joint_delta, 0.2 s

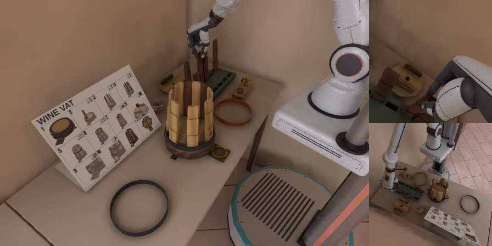R joints 0 24 107 -150 -20 150, 685 42 956, -6 -2 -100, 97 22 -7, 0, tips 21 51 176, 23 78 178, 9 61 97, -14 58 86, -30 57 78. Torso joints 573. Camera -69 865 1533, 53 -51 -68, -69 -72 0

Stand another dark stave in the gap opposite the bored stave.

R500497499497496505500t502514495i502486495m500500496r500501496l500501497
